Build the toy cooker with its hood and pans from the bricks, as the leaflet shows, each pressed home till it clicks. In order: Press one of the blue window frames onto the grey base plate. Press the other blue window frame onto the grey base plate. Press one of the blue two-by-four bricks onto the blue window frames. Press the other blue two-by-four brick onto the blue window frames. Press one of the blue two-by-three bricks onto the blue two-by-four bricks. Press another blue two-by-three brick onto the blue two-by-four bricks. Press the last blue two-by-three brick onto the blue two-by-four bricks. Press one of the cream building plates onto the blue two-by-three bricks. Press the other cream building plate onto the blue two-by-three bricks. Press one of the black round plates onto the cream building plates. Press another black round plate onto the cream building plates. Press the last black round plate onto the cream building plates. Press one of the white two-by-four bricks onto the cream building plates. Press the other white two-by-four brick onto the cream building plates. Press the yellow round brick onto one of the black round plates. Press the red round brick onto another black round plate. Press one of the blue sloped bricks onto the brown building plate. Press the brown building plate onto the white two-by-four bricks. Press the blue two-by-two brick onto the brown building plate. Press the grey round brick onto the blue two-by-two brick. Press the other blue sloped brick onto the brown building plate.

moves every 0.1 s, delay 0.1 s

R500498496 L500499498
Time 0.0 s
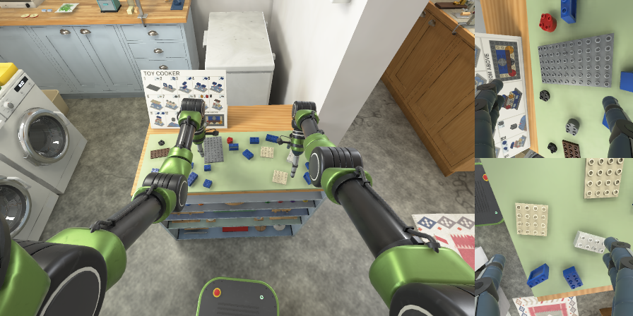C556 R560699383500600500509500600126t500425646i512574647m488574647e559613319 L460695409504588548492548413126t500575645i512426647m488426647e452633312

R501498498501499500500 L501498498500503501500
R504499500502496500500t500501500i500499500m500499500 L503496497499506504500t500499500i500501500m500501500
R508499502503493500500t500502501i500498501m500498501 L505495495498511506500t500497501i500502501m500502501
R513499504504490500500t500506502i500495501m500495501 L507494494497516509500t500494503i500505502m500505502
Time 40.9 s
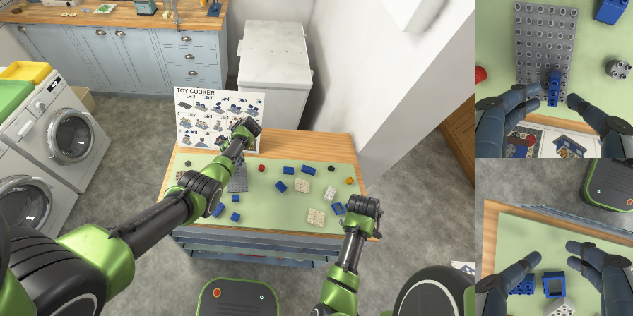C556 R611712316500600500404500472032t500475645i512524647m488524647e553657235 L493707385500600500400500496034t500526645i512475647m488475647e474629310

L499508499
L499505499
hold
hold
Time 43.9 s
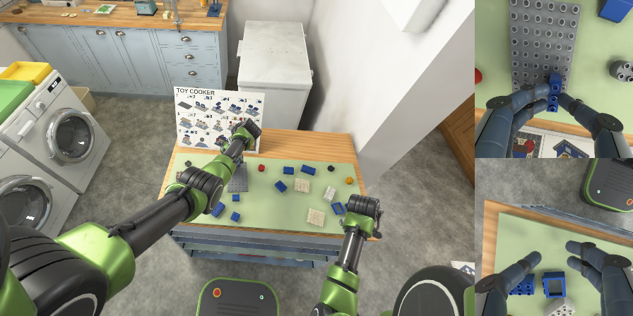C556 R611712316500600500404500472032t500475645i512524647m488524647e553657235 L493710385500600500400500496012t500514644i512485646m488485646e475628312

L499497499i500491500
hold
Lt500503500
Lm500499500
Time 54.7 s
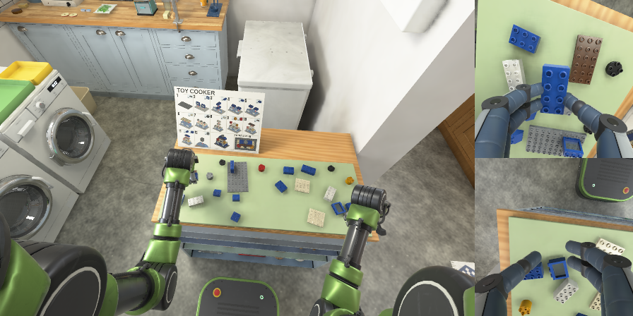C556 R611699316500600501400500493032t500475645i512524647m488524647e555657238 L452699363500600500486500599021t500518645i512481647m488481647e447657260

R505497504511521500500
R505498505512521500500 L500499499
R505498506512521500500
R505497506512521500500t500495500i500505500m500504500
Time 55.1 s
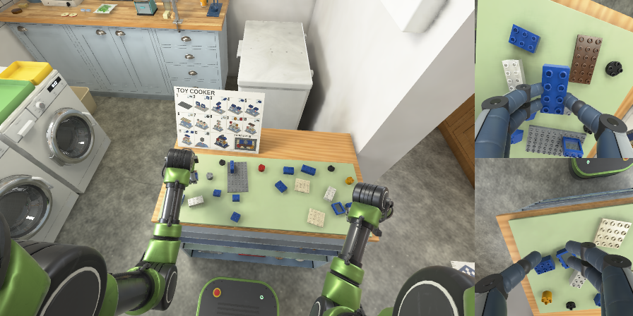C556 R613698318501599511401500515032t500475645i512524647m488524647e555657238 L452699363500600500486500599021t500518645i512481647m488481647e447657260

R507498506512521500500t500487500i500513500m500513500
R507498505512521501500t500486500i500514500m500514500
R507499504511521501500
R507499505512520502500
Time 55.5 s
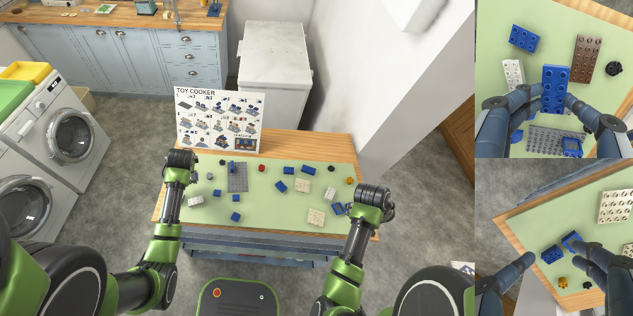C556 R615698320505597524408496538052t500464645i512534647m488534647e555657238 L452699363500600500486500599021t500518645i512481647m488481647e447657260

R506499505512520503500
R505499506512520504500
R503499506512520504500i500501500
R502499506512520505500
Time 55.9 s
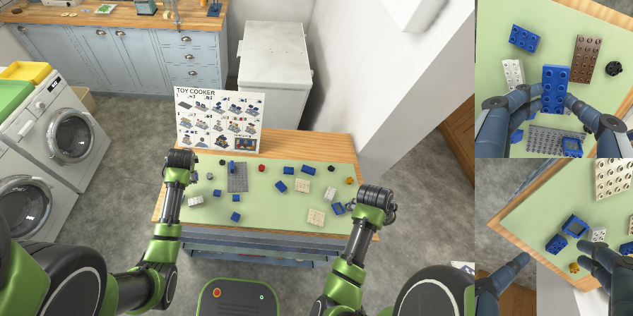C556 R617697323510593536419486558061t500460645i512538647m488539646e555657239 L452699363500600500486500599021t500518645i512481647m488481647e447657260

R502499506511520506500
R502499506511520506500
R502500506511521506500
R501500506511521507500
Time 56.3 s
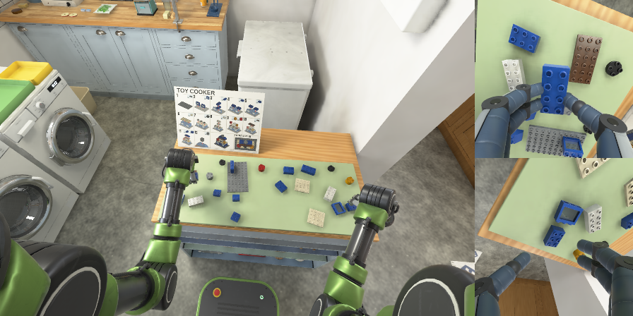C556 R618697326514588546439471573062t500460645i512539646m488539646e556657240 L452699363500600500486500599021t500518645i512481647m488481647e447657260

R501500506511520507500
R500500506511520508500
R498500506511520508500
R497499506511520509500
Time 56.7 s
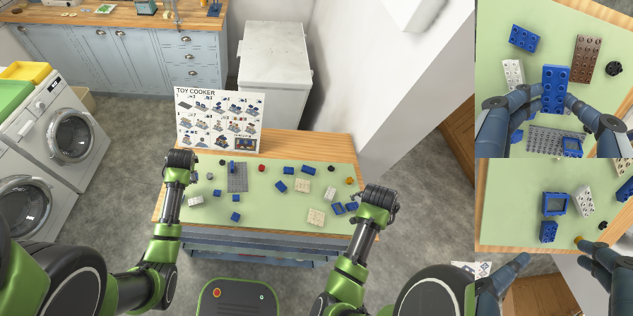C556 R619697328519583552457459581062t500460645i512539646m488539646e556657240 L452699363500600500486500599021t500518645i512481647m488481647e447657260

R497499507510519509500
R497500508510519510500
R497500509509519510500
R497499508509520510500
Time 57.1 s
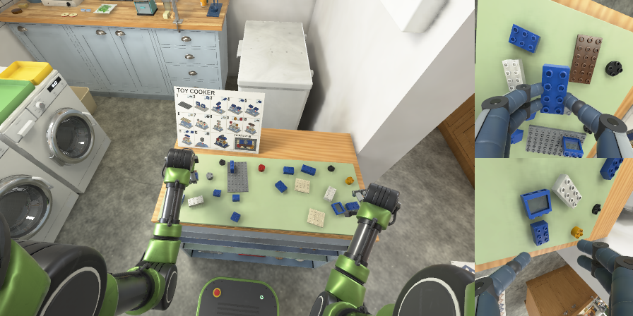C556 R618697331523578558485444582062t500460645i512539646m488539646e557657241 L452699363500600500486500599021t500518645i512481647m488481647e447657260

R497499507509520510500
R496500506509520511500
R495500506508519512500
R494501506507518511500
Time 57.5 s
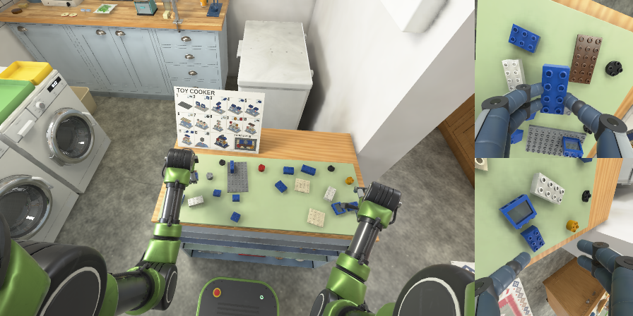C556 R617697334528575560511436576062t500460645i512539646m488539646e558657242 L452699363500600500486500599021t500518645i512481647m488481647e447657260

R496500504505513508500
R497500502
hold
hold
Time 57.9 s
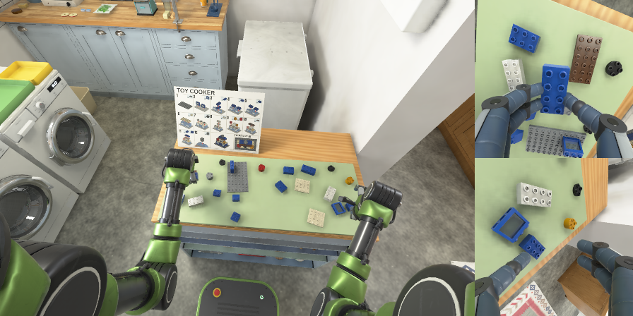C556 R616698336530575559527434570062t500460645i512539646m488539646e558657243 L452699363500600500486500599021t500518645i512481647m488481647e447657260

hold
hold
hold
R500500499
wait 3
R499499501502506504500
R497499504505513508500
R495498506506518511500
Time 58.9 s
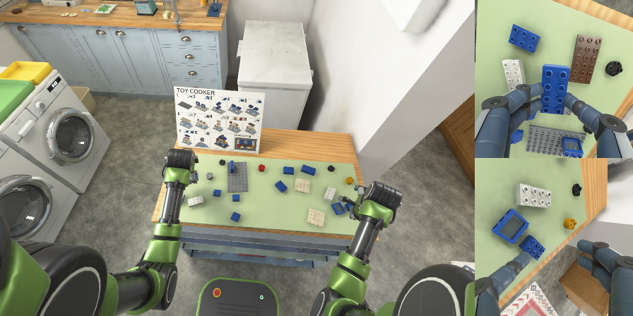C556 R616698336530574559528433569062t500460645i512539646m488539646e558657243 L452699363500600500486500599021t500518645i512481647m488481647e447657260

R493498507506519512500
R493498507506519512500
R494498506505519513500
R494498505505520513500
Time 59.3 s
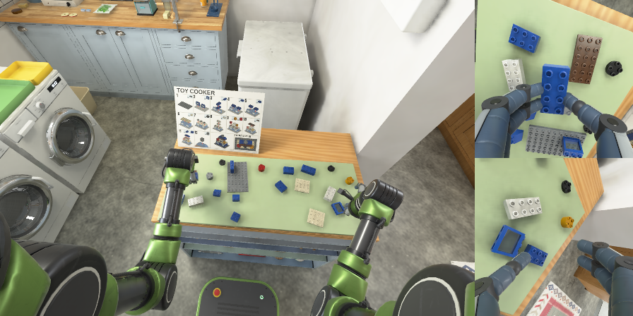C556 R614697338533575558550434556062t500460645i512539646m488539646e559657244 L452699363500600500486500599021t500518645i512481647m488481647e447657260

R494498503504520514500
R494499502503520514500
R495500501502519514500
R495500501502519514500
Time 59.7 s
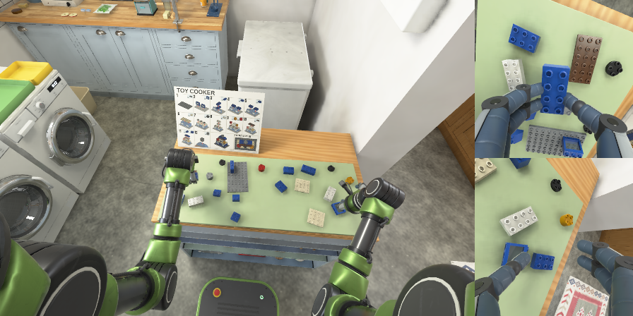C556 R612697340534578553574443536062t500460645i512539646m488539646e560657246 L452699363500600500486500599021t500518645i512481647m488481647e447657260

R495500501502519514500
R495499501502520514500
R496498501502520513500
R496498500501520513500
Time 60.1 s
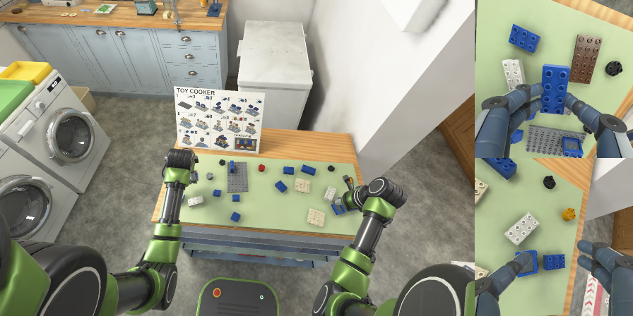C556 R611697340533582546588456517062t500460645i512539646m488539646e560657246 L452699363500600500486500599021t500518645i512481647m488481647e447657260

R496499500500520513500
R497499499499520513500
R497500499499520513500
R497499498499520513500
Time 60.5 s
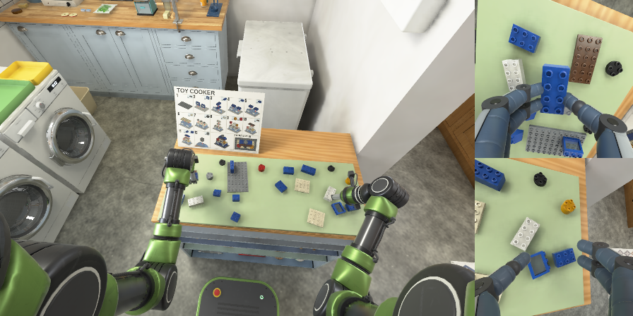C556 R610697340530587539595469495062t500460645i512539646m488539646e561657248 L452699363500600500486500599021t500518645i512481647m488481647e447657260

R497499497498520513500
R498498497498520513500
R498498497498520513500
R499499497497520512500
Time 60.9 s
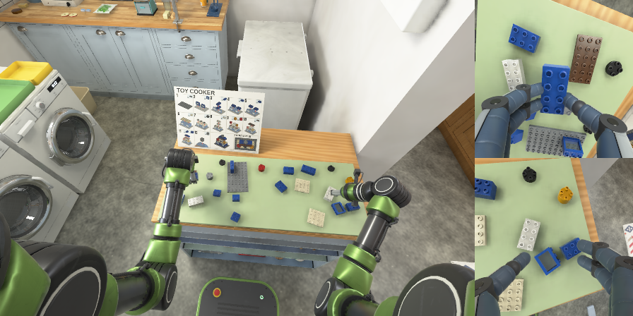C556 R609697340525592531595482475062t500460645i512539646m488539646e562657248 L452699363500600500486500599021t500518645i512481647m488481647e447657260

R500500497496520511500
R501500495495520511500
R501500494494521510500
R501500494494521510500
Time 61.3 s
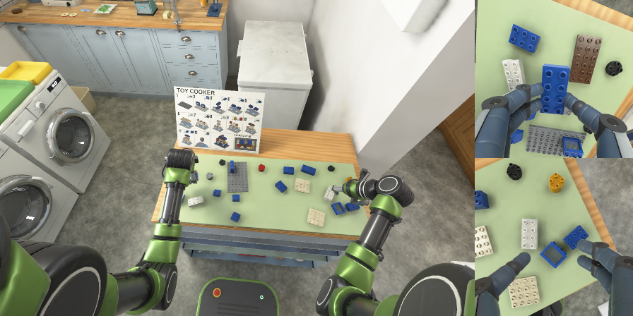C556 R609698339519596522589493454062t500460645i512539646m488539646e563657250 L452699363500600500486500599021t500518645i512481647m488481647e447657260

R500501494493521510500
R500501495494521510500
R500501496493521509500
R499500496493521509500
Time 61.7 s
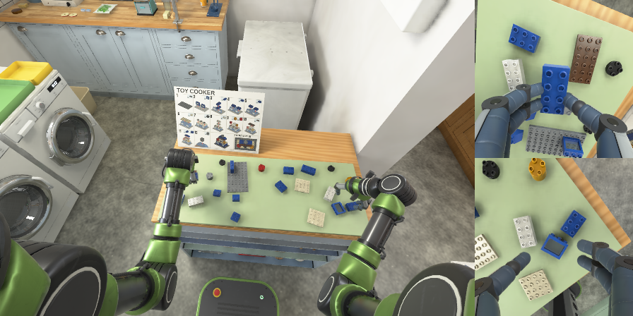C556 R609698337511599511575499434062t500460645i512539646m488539646e564656251 L452699363500600500486500599021t500518645i512481647m488481647e447657260

R499501496493521509500
R499503497494521509500
R500507498496521508500
R501512499497522507500
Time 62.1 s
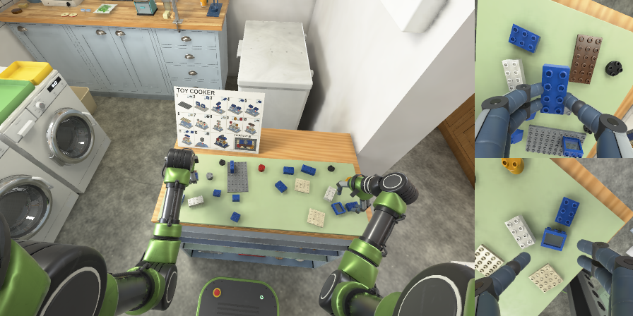C556 R608699335502600501557500418062t500460645i512539646m488539646e566656252 L452699363500600500486500599021t500518645i512481647m488481647e447657260

R501516499497522506500
R500517499498520505500
R499515499499515503500
R499510498500509502500
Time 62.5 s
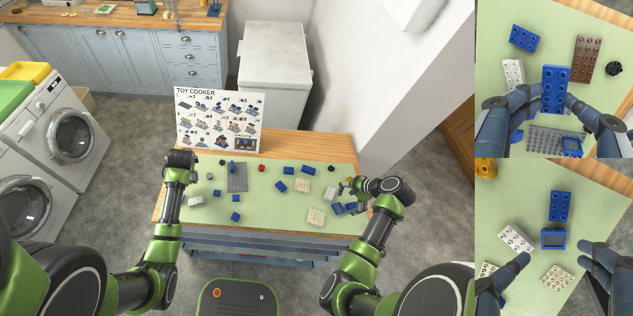C556 R609704335493600497534500406062t500460645i512539646m488539646e566656252 L452699363500600500486500599021t500518645i512481647m488481647e447657260

hold
R500501498500502500500
hold
hold
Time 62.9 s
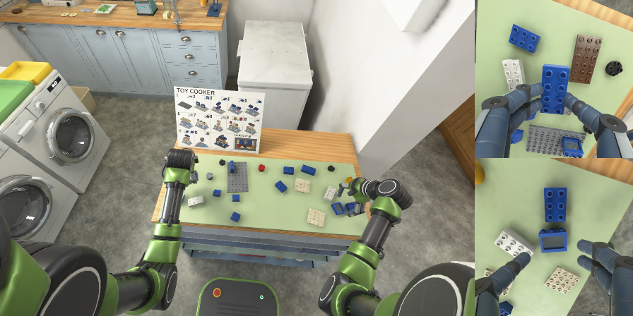C556 R608706335491600498527500404062t500460645i512539646m488539646e565656251 L452699363500600500486500599021t500518645i512481647m488481647e447657260

hold
R499501499
R500502499
R500505498
R500507498
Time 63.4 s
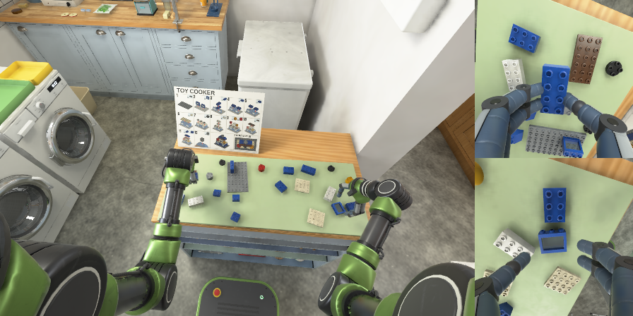C556 R608707335492600498526500404062t500460645i512539646m488539646e565656251 L452699363500600500486500599021t500518645i512481647m488481647e447657260

R500509497
R500509497
R500509498
R500510498
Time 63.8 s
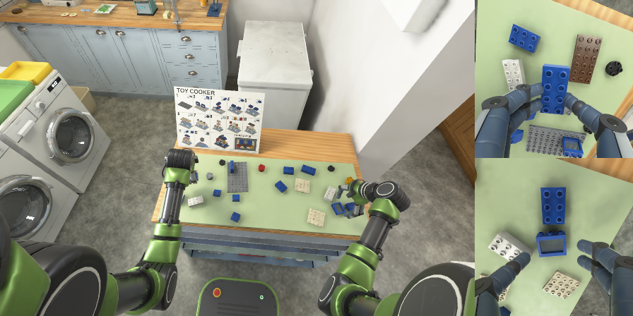C556 R609710334492600498526500404062t500460645i512539646m488539646e565656251 L452699363500600500486500599021t500518645i512481647m488481647e447657260

R500510499
R500510499
R500510500
R500510500
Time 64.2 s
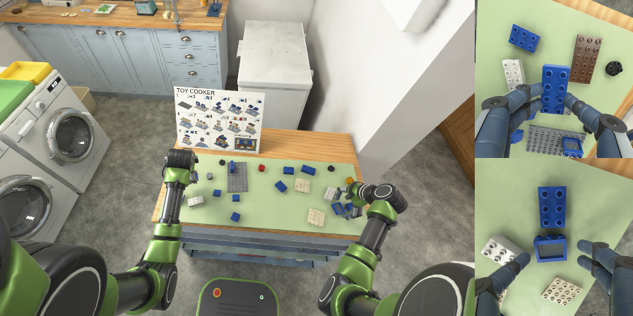C556 R609713334492600498526500404062t500460645i512539646m488539646e565656251 L452699363500600500486500599021t500518645i512481647m488481647e447657260

R499510500500499500500
R498510499
R499508499
R499506499
